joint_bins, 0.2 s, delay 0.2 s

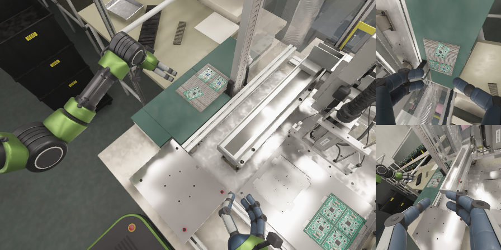R joints 26 6 97 95 -105 50, 569 -204 248, 64 67 -37, 49 -73 -47, 29, tips 0 -24 145, 12 22 147, -12 22 147. L joints 6 29 77 -19 -77 -85, 749 274 171, 49 -32 -81, 8 94 -32, 48, tips 0 33 130, 12 -32 132, -12 -32 132. Torso joints 816. Camera 455 -186 829, 26 35 -90, 71 -70 -6

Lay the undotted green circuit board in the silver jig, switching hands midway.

126 131 123 139 136 142 58 128 128 128 128 128 128 128 128 128 126 127 122 124 153 125 98 128 128 128 128 128 128 128 128 128 128
